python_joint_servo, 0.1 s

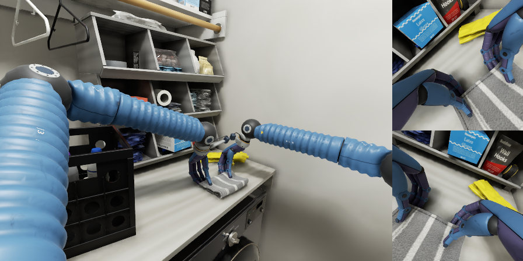R joints 94 20 -91 68 -78 67 -158, 859 30 24, -38 12 -92, 81 52 -27, 32, tips 15 17 144, 23 64 142, 6 65 142, -10 65 137. L joints 119 32 -124 98 88 -64 104, 787 128 22, -11 -30 -95, -79 -56 27, 33, tips 15 -16 144, 23 -65 142, 6 -64 142, -11 -65 138. Torso joints 460. Camera 26 176 432, 97 1 -24, 2 -100 5
right.servo_j([1.641, 0.350, -1.584, 1.187, -1.368, 1.161, -2.760])
right.gripper.move(0.032)
right.move_thumb(0.015, 0.017, 0.144)
right.move_index(0.023, 0.064, 0.142)
right.move_middle(0.006, 0.065, 0.142)
right.move_ring(-0.010, 0.065, 0.137)
left.servo_j([2.071, 0.564, -2.156, 1.703, 1.541, -1.116, 1.812])
left.gripper.move(0.033)
left.move_thumb(0.015, -0.016, 0.144)
left.move_index(0.023, -0.065, 0.142)
left.move_middle(0.006, -0.064, 0.142)
left.move_ring(-0.011, -0.065, 0.138)
torso.move(0.460)

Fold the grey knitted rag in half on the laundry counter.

right.servo_j([1.644, 0.364, -1.585, 1.214, -1.382, 1.144, -2.748])
right.gripper.move(0.024)
right.move_thumb(0.015, 0.022, 0.144)
right.move_index(0.023, 0.059, 0.142)
right.move_middle(0.006, 0.060, 0.142)
right.move_ring(-0.010, 0.060, 0.137)
left.servo_j([2.078, 0.559, -2.160, 1.718, 1.525, -1.119, 1.833])
left.gripper.move(0.024)
left.move_thumb(0.014, -0.020, 0.144)
left.move_index(0.023, -0.060, 0.142)
left.move_middle(0.006, -0.059, 0.142)
left.move_ring(-0.011, -0.060, 0.138)
